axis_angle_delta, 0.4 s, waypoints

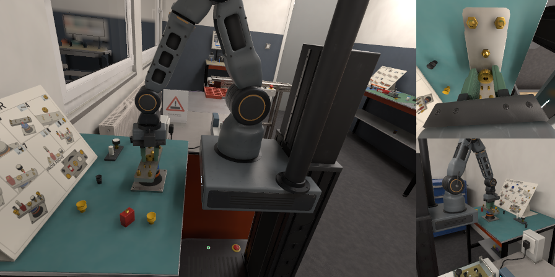R 345 13 100, 0 0 -100, -99 -17 0, 27. Base. Camera 234 634 480, -10 -89 -44, -99 6 10

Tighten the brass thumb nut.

position: 0.1 0.2 -0.1; rotation: 0.01 -0.01 -1.00 52.1; gripper: 0.0
base: 0.0 0.0 0.0
